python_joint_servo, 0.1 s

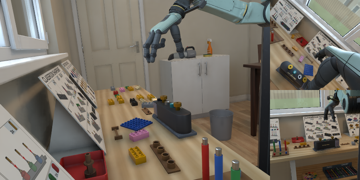R joints 28 -7 121 15 -80 -23, 481 -134 269, 0 0 -100, 100 -6 0, 115, tips 20 -13 148, 31 125 149, 8 126 149, -13 48 80. Torso joints 808. Base. Camera 955 542 325, -42 -88 -21, -89 45 -9
arm.servo_j([0.489, -0.127, 2.118, 0.260, -1.393, -0.395])
arm.gripper.move(0.115)
arm.move_thumb(0.020, -0.013, 0.148)
arm.move_index(0.031, 0.125, 0.149)
arm.move_middle(0.008, 0.126, 0.149)
arm.move_ring(-0.013, 0.048, 0.080)
torso.move(0.808)
base.move(0.000, 0.000, 0.000)

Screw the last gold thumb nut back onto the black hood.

finish()
